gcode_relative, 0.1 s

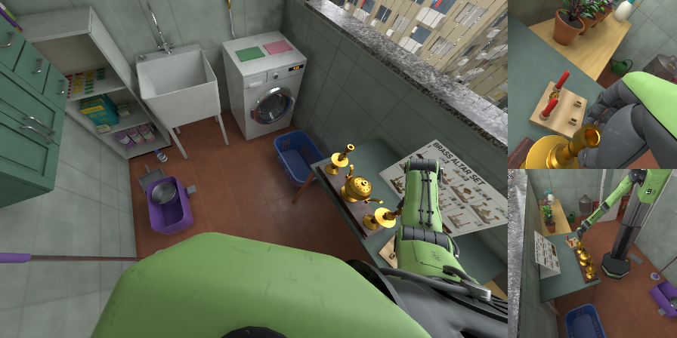R 397 -550 301, -1 0 -100, -78 -63 1, 23, tips 14 28 124, 24 67 126, 5 65 124, -10 42 57. Base. Camera 114 12 978, 47 9 -88, 18 -98 0

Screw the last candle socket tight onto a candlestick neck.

G91 G1 X0.0 Y0.0 Z0.0 A-0.4 B0.4 C-3.8 S10.5
M100 (thumb) -0.9 -5.2 0.9
M100 (index) 0.5 4.0 0.0
M100 (middle) 0.0 3.0 0.0
